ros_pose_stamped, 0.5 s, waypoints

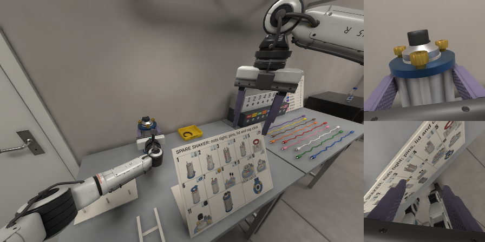R 476 -224 339, 0 0 -100, -55 -84 0, 70. L 781 171 156, 95 31 -2, 31 -95 -1, 84. Base. Camera 163 -3 536, 87 -4 -49, -4 -100 0
right_pose: {position: {x: 0.4759, y: -0.2236, z: 0.3389}, orientation: {x: -0.958, y: 0.287, z: 0.002, w: 0.001}}
right_gripper: {position: 0.0699}
left_pose: {position: {x: 0.7808, y: 0.1712, z: 0.1563}, orientation: {x: -0.706, y: -0.112, z: -0.691, w: 0.113}}
left_gripper: {position: 0.0841}
base: {forward: 0.0000, left: 0.0000, turn_left: 0.000}

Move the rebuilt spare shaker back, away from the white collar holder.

right_pose: {position: {x: 0.4738, y: -0.2239, z: 0.3398}, orientation: {x: -0.958, y: 0.287, z: 0.001, w: 0.002}}
left_pose: {position: {x: 0.7862, y: 0.1740, z: 0.1487}, orientation: {x: -0.697, y: -0.131, z: -0.693, w: 0.129}}
left_gripper: {position: 0.0745}
